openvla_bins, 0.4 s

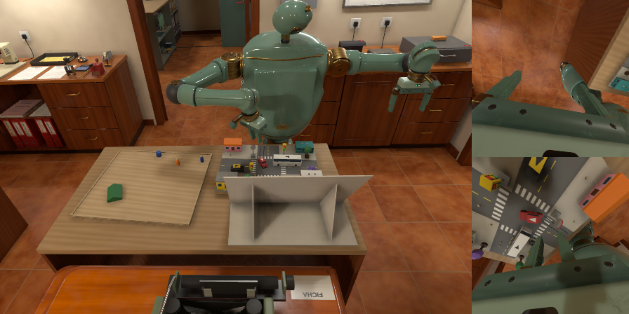R 87 -78 1229, 22 67 71, -69 -41 60, 28. L 673 -193 1144, 4 79 61, -100 2 4, 110. Base. Camera 812, -4 -79 -61

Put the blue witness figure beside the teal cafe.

52 130 131 131 126 122 65 128 128 128 128 128 128 255 128 128 128
